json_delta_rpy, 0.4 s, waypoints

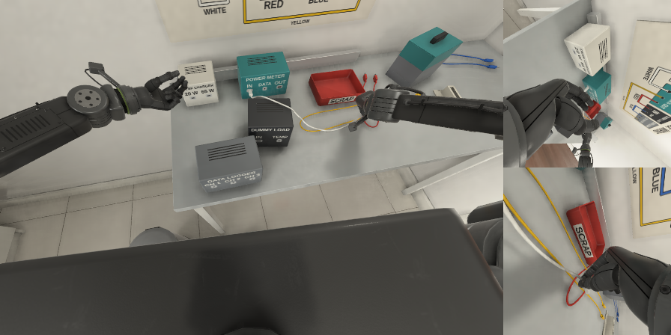R 503 -428 53, 4 -50 -86, 100 7 1, 0, tips 13 36 105, 14 43 106, 5 38 53, -8 35 48, -18 34 43. L 555 126 206, 33 -89 30, -38 17 91, 24, tips 13 -21 105, 20 -58 105, 6 -58 105, -8 -34 56, -18 -33 51. Base. Head -7 64. Camera 114 -8 559, 43 -5 -90, -12 -99 0

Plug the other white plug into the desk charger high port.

{"right": {"position": {"x": 0.1, "y": 2.3, "z": 2.6}, "grip": 0.01, "thumb": {"thumb_x": 0.9, "thumb_y": 11.4, "thumb_z": -4.0}, "index": {"index_x": 2.0, "index_y": -12.0, "index_z": -5.0}, "middle": {"middle_x": 0.0, "middle_y": 0.0, "middle_z": 1.0}, "ring": {"ring_x": -0.1, "ring_y": 0.6, "ring_z": -0.6}, "little": {"little_x": 0.3, "little_y": 0.2, "little_z": -0.2}}, "left": {"position": {"x": 0.2, "y": 0.7, "z": -0.7}, "thumb": {"thumb_x": 0.2, "thumb_y": -0.5, "thumb_z": 0.1}, "index": {"index_x": 0.0, "index_y": -0.1, "index_z": 0.0}, "middle": {"middle_x": 0.0, "middle_y": -0.1, "middle_z": 0.0}, "ring": {"ring_x": 0.0, "ring_y": 0.0, "ring_z": 0.1}, "little": {"little_x": 0.1, "little_y": -0.1, "little_z": 0.0}}, "base": {"forward": 0.0, "left": -0.1, "turn_left": 0.0}}
